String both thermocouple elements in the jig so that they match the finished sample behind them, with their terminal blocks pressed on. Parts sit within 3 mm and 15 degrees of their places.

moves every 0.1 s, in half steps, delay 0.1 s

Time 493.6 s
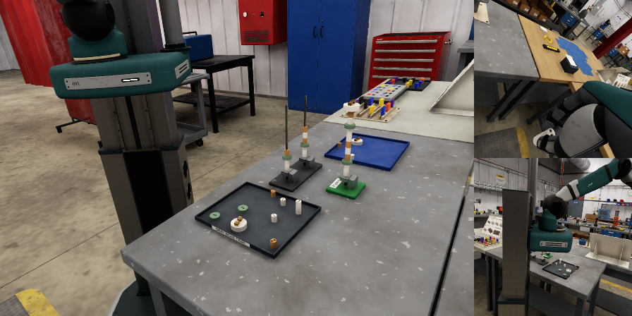C525 R423543282500600500505500400006t516535624i521556625m504555625e414443385

hold
R497500500
hold
hold
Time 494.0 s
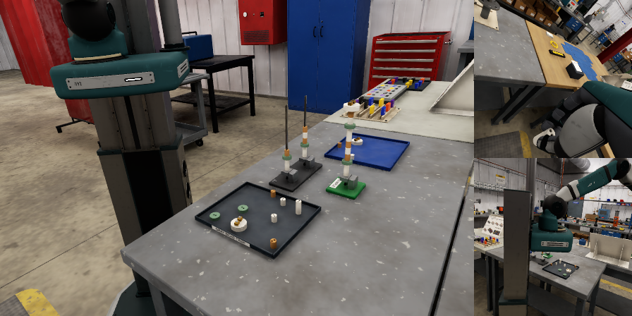C525 R425543282500600500506500400006t516535624i521556625m504555625e415443385

hold
hold
R508500514500498500500
R518500533500496500500
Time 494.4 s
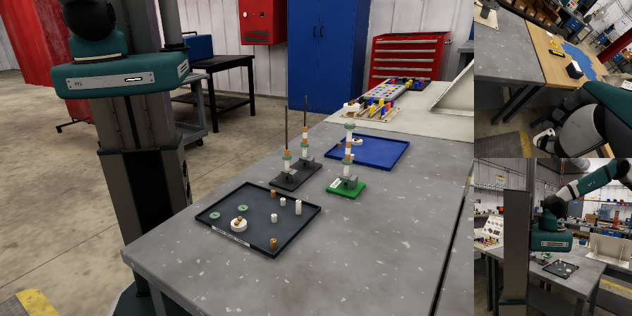C525 R426543283500600500507500400006t516535624i521556625m504555625e415442386

R529500553500494500500
R538498564500492500500
R545500571500492500500
R546502575500490500500
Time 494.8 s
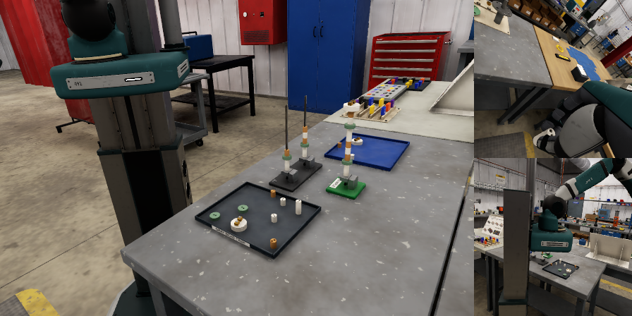C525 R433543296500600499512499401006t516535624i521556625m504555625e418435393

R549500578500488500500
R550500580501488499500
R553500580503488500500
R552498578503488500500
